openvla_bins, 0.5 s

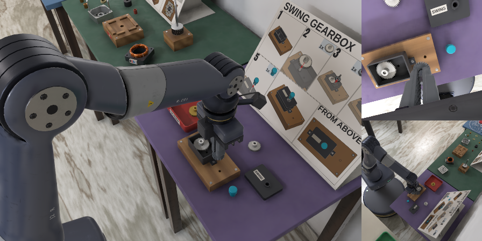R 88 66 783, 7 66 75, 49 63 -61, 6. Camera 1564, -7 -66 -75

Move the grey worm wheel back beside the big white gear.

113 107 149 130 128 128 0
